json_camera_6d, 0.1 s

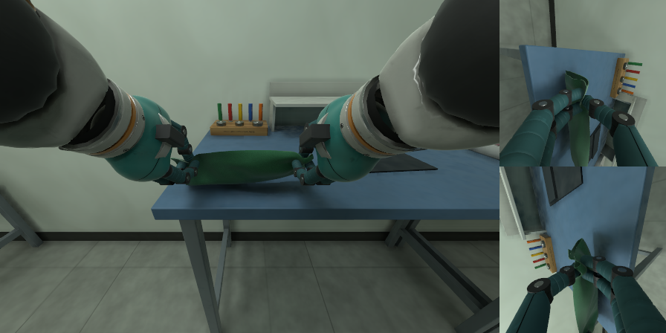R 94 -10 288, -7 17 98, 0 99 -17, 0, tips 0 -8 146, 12 5 147, -12 5 146. L -109 -11 290, 6 17 98, 0 -99 17, 0, tips 0 7 147, 12 -6 148, -12 -5 148. Base. Head 0 29. Camera 1062, 0 -88 -48
{"right": {"position": [0.094, -0.010, 0.288], "rotation": [0.998, 0.011, 0.066, 0.000, 0.985, -0.170], "gripper": 0.000, "thumb": [0.000, -0.008, 0.146], "index": [0.012, 0.005, 0.147], "middle": [-0.012, 0.005, 0.146]}, "left": {"position": [-0.109, -0.011, 0.290], "rotation": [-0.998, 0.015, 0.059, -0.005, -0.985, 0.171], "gripper": 0.000, "thumb": [0.000, 0.007, 0.147], "index": [0.012, -0.006, 0.148], "middle": [-0.012, -0.005, 0.148]}, "base": [0.000, 0.000, 0.000], "head": [0.000, 0.498]}

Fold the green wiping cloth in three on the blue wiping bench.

{"right": {"position": [0.095, -0.027, 0.294], "rotation": [0.998, 0.007, 0.062, 0.007, 0.975, -0.221], "gripper": 0.000, "thumb": [0.000, 0.007, 0.138], "index": [0.012, -0.008, 0.141], "middle": [-0.012, -0.006, 0.141]}, "left": {"position": [-0.110, -0.027, 0.296], "rotation": [-0.998, 0.010, 0.054, 0.002, -0.977, 0.214], "gripper": 0.000, "thumb": [0.000, -0.012, 0.137], "index": [0.012, 0.008, 0.141], "middle": [-0.012, 0.011, 0.140]}, "base": [0.000, 0.000, 0.000], "head": [0.000, 0.497]}
